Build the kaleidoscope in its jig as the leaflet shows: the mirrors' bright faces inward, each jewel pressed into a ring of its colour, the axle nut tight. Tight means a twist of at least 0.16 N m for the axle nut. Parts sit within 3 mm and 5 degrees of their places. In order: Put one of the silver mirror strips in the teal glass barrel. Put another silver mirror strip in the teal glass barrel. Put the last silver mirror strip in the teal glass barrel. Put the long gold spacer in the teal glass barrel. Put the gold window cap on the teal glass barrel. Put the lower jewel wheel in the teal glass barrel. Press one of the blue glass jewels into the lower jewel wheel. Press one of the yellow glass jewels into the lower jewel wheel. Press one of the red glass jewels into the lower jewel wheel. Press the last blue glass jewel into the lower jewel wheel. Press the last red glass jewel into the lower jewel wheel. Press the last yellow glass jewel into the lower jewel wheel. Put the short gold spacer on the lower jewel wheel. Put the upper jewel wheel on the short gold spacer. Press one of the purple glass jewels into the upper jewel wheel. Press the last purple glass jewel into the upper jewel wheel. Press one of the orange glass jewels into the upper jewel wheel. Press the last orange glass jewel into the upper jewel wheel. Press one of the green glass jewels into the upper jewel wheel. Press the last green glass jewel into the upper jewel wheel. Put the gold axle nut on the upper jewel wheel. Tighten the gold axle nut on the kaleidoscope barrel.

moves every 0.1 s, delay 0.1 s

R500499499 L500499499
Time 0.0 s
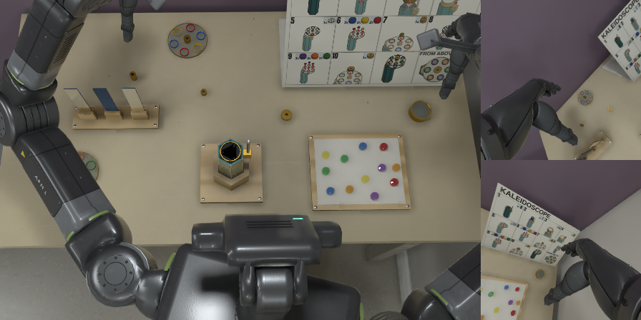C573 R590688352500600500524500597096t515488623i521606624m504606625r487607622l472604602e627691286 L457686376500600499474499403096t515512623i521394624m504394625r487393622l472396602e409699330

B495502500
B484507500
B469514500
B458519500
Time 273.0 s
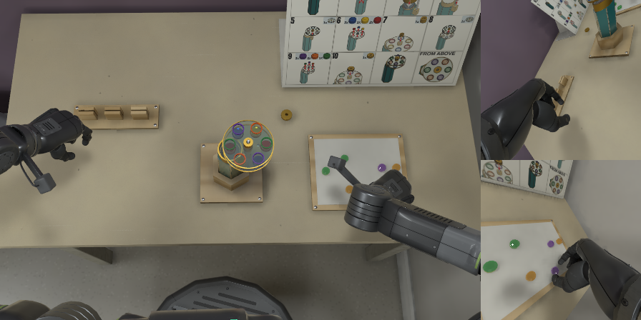C573 R579767314501600499580499560014t515527624i515567626m506544574r490540566l479539559e614684255 L419741330498600499434498425013t515473625i515433625m507456574r490460566l479461560e357700251

R501501499
R501501499
hold
R500501500
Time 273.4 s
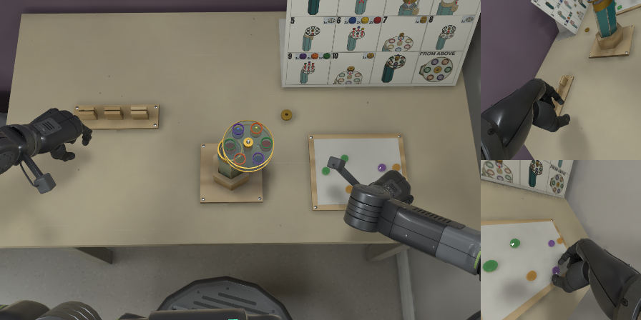C573 R579768314501600499580499560014t515527624i515567626m506544574r490540566l479539559e614685255 L418741330498600499434498425013t515473625i515433625m507456574r490460566l479461560e357700251

R500501500
R501499499i500500499
R501499499
hold
R500500500
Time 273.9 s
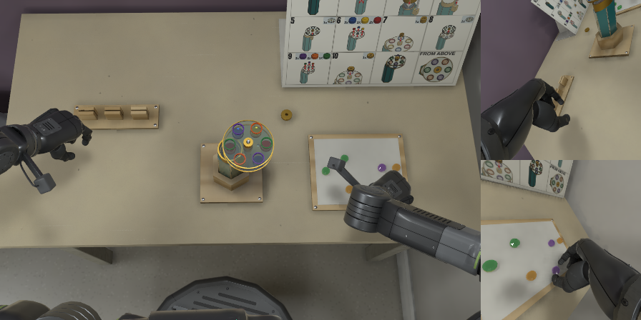C573 R579768314501600499580499560014t515527624i515567625m506544574r490540566l479539559e615685255 L419741330498600499434498425013t515473625i515433625m507456574r490460566l479461560e357700251

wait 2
Rt500502500
Rt500505500i500497500
hold
Rt500505500
Rt500504500i500497500
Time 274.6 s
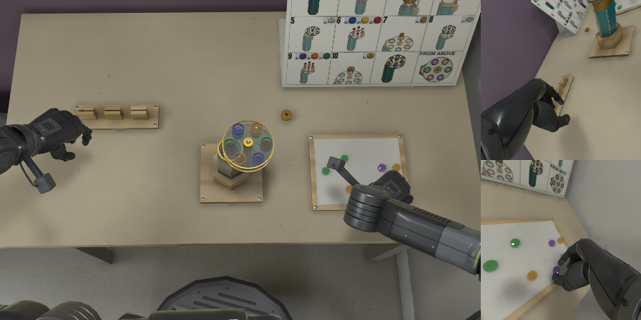C573 R579768314501600499580499560009t515530624i515565625m506544574r490540566l479539559e614685255 L419741330498600499434498425013t515473625i515433625m507456574r490460566l479461560e357700251

Rt500504500i500497500
Rt500505500i500496500
Rt500503499i500498499
Rt501507497i501494498m500500498r500500498l500500499
Rt501511496i502489497m500500497r500500497l500500497
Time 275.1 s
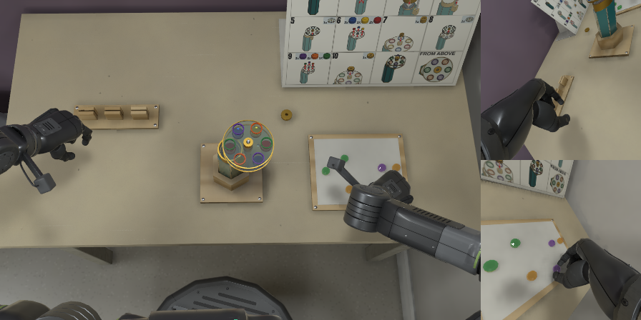C573 R579768314501600499580499560005t515534625i515563625m506544574r490540566l479539559e614685255 L418741330499600499434498425013t515473625i515433625m507456574r490460566l479461560e357700251

Rt501511496i502489497m500500497
Rm500500497r500500497
Rt501511497m500500497r500500497l501501498
Rm500500497l501501498
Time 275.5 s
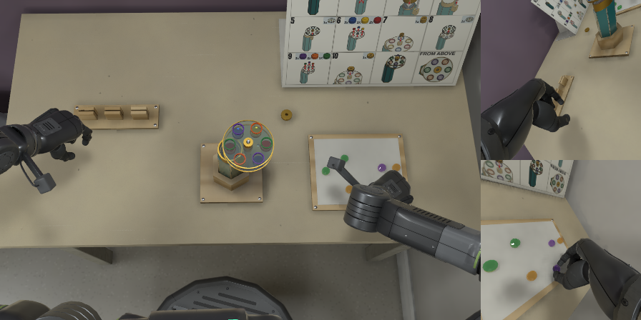C573 R579768314501600499580499560004t515535624i516562625m506544571r490540563l479539556e614685255 L419741330498600499434498425013t515473625i515433625m507456574r490460566l479461560e357700251

Rm500500497r500500497l501501498
Rm500500497l500500498
Rm500500497r500501497l500500498
hold
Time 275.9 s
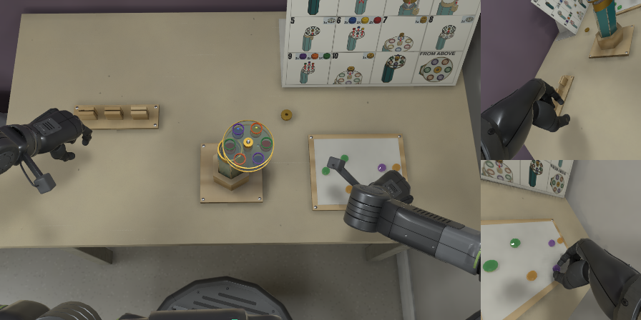C573 R579768314501600499580499560004t515535624i516562625m506544567r490540560l479540554e614685255 L418741330498600499434498425013t515473625i515433625m507456574r490460566l479461560e357700251

R501500500m500500497r500501498l500501498
hold
hold
R501495499m500501499r500501499l500501499e498493500 Le500491499
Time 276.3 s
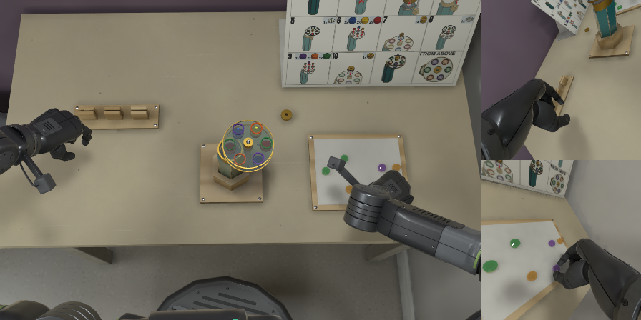C573 R579768314501600499580499560004t515535624i516562625m507544563r490541557l479541551e614685255 L418741330498600499434498425013t515473625i515433625m507456574r490460566l479461560e357700251

R500490499
R500485500
R499483499
R494474501500499500500
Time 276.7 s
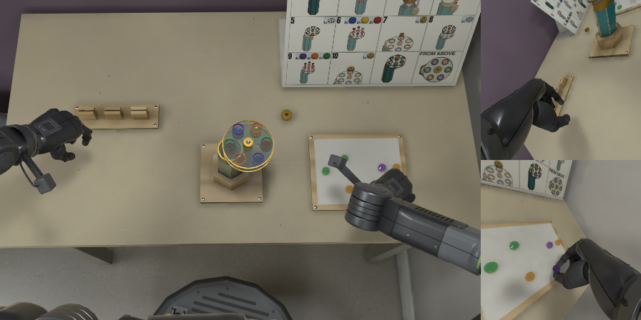C573 R579763314501600499580499560004t515535624i516562625m507545563r490542556l478542551e614681254 L418741330498600499434498425013t515473625i515433625m507456574r490460566l479461560e357697251

R489468502501498500500
R485465502
R483465502501498501500t501509497i501491497r500501499
R481468503t501505499i500495499
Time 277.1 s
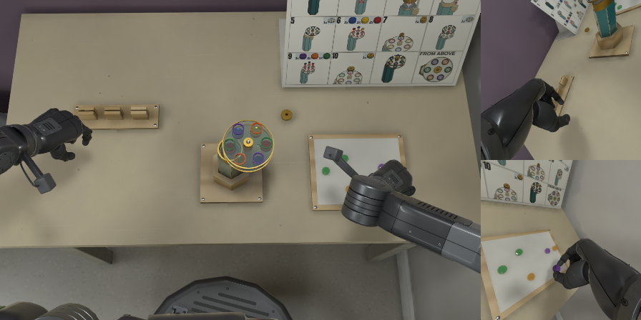C573 R574751315501600500579499561004t515535624i516562625m507545563r490542556l478542551e613676254 L419741330498600499434498425013t515473625i515433625m507456574r490460566l479461560e357697251

R480470503500498501500t501504499i500496499m500499502r500500501l500499501
R477472503500497501500r500499502l500499502e487481509
R475472503501497500500m500499503
R472474503501498500500r500500502l501500502
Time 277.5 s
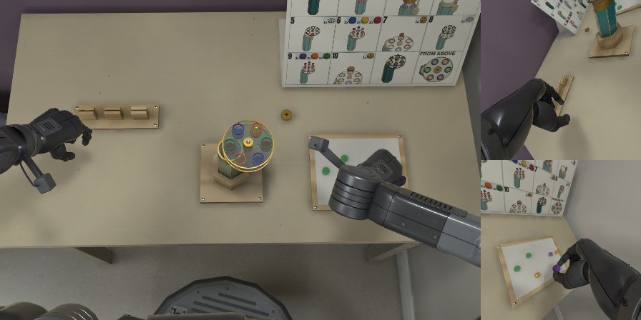C573 R563737316500600501576499565004t516534624i515563625m507544564r490542558l478541552e608667257 L419741330499600499434499425013t515473625i515433625m507456574r490460566l479461560e357696251

R471477502500498501500
R471476503501498501500
R471475503501498501500
R472476503501498500500
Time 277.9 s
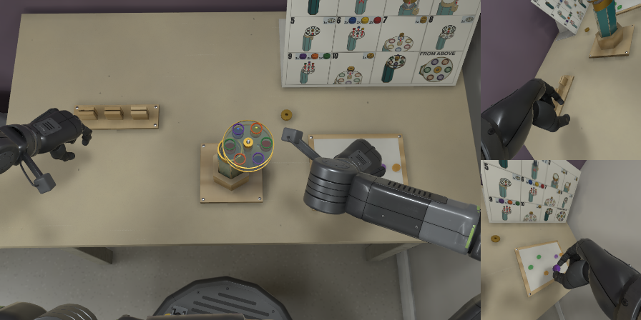C573 R550728317500600502575499567004t516534624i515563625m507544566r490542559l479541553e600661263 L418741330498600499434498425013t515473625i515433625m507456574r490460566l479461560e357697251

R472476503501498500500
R472476503500498501500
R471476503500498501500
R471478502501498501500
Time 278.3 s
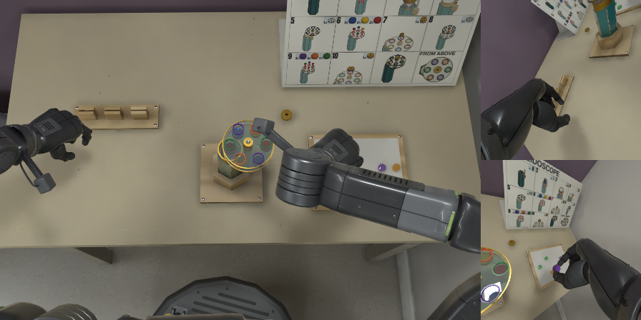C573 R538718319499600503573499569004t516534624i515563625m507544566r490542559l479541553e591656267 L418741330498600499434498425013t515473625i515433625m507456574r490460566l479461560e357697251

R470482502501498501500
R468487501501497501500e474489510
R467492500
R466498499501498500500t499504499m500500501
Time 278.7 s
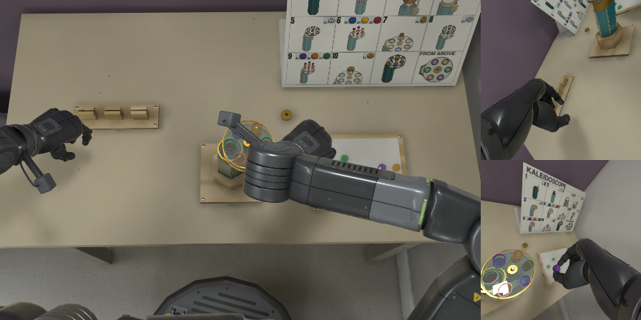C573 R524712319498600504570498571004t516534624i515563625m507544566r490542559l479541553e581652271 L418741330498600499434498425013t515473625i515433625m507456574r490460566l479461560e357697251

R466502499501498501500
R472507499501498501500
R481510499
R492512499
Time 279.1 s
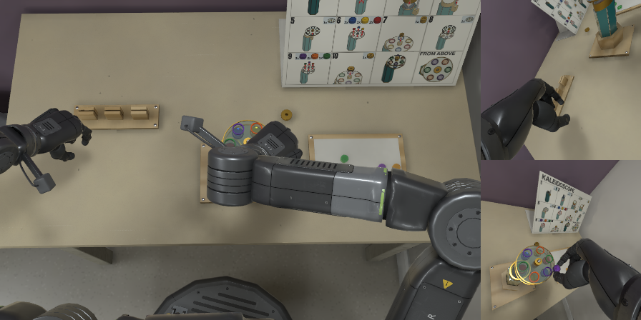C573 R512715319498600505569498573004t515534624i515563625m507544566r490542559l479541553e571652276 L418741330499600499434498425013t515473625i515433625m507456574r490460566l479461560e357697251

R498512499
R501507499
R501502499
hold
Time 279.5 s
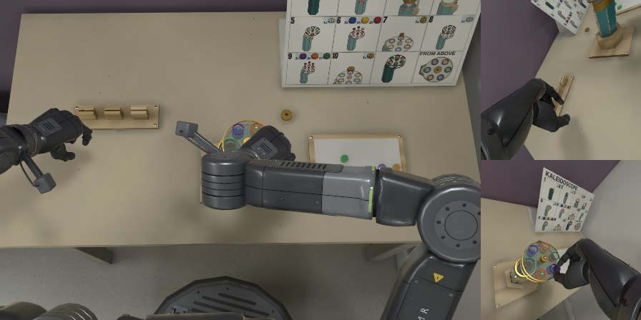C573 R512718319498600505569498573004t515534624i515563625m507544566r490542559l479541553e570653278 L419741330498600499434498425013t515473625i515433625m507456574r490460566l479461560e357697251

hold
R501500500t501505499i501494499
R501501501
R501502501
R500502501
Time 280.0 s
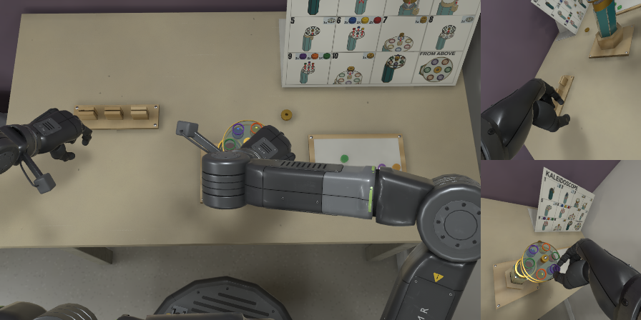C573 R512719319498600505569498573004t515534625i515562626m507544566r490542559l479541553e570654278 L418741330499600499434498425013t515473625i515433625m507456574r490460566l479461560e357697251

R500502501
hold
R501501500
hold
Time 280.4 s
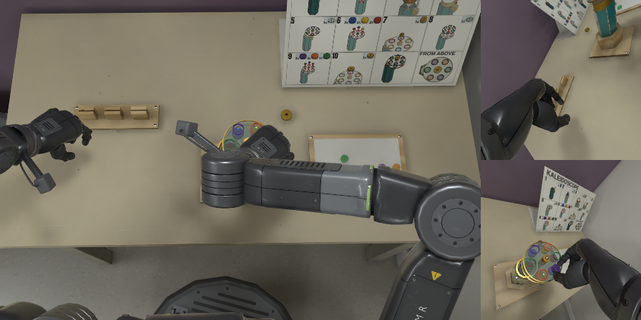C573 R511720320498600505569498573004t515534625i515562626m507544566r490542559l479541553e570654278 L418741330499600499434498425013t515473625i515433625m507456574r490460566l479461560e357697251

R501501499
R501501499
R501501499
R501501499
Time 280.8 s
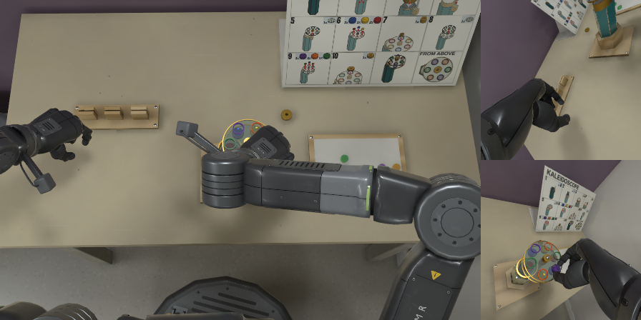C573 R511720320497600505569498573004t515534625i515562626m507544566r490542559l479541553e570655279 L418741330499600499434498425013t515473625i515433625m507456574r490460566l479461560e357697251

R501501499
R501501499
R501501499
R501502500
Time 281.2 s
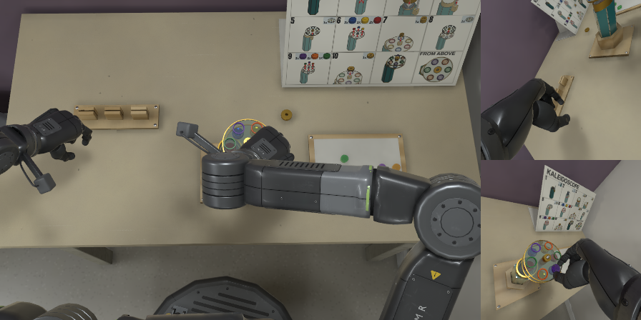C573 R511721320497600505569498573004t515534625i515562626m507544566r490542559l479541553e570655279 L418741330499600499434498425013t515473625i515433625m507456574r490460566l479461560e357697251

R501502500t502507498i501493498m500500499
R501499500t502508498i501491497r499500499l500500499
R501499499t502510497i501490497m500501498r499500498l500500498
Rm500501498
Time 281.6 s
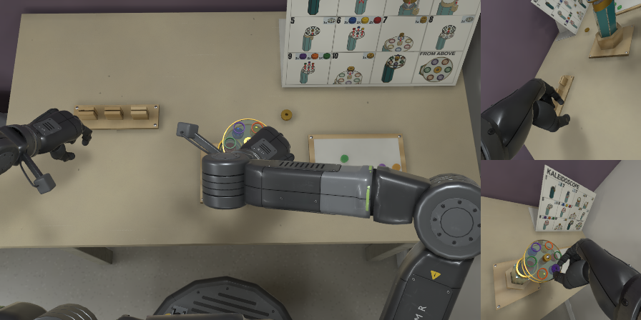C573 R511721320497600505569498573004t515534624i515562625m507544565r490542559l479541553e570655279 L418741330499600499434498425013t515473625i515433625m507456574r490460566l479461560e357697251

Rm500501498r500501498
Rl500501499
hold
Rt501508497i502491497m500500499
R501500500t501505499i501495498m500500501l500500501
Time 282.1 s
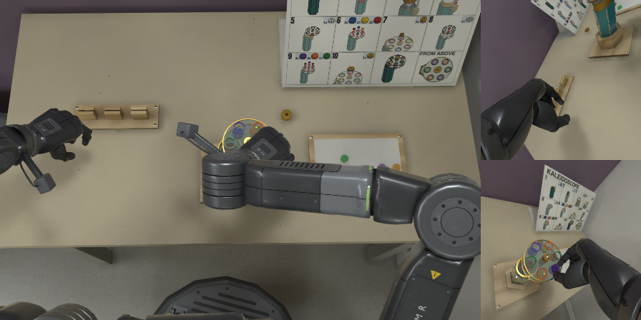C573 R511721320498600505569498573004t516535624i515562625m507545563r490543556l478542551e570655279 L418741330499600499434498425013t515473625i515433625m507456574r490460566l479461560e357697251

R501501500r500499501l501499501
R501502500m500499502l501499502
Rt501507498i501494498r500499501
R500502499t501508498i501492498
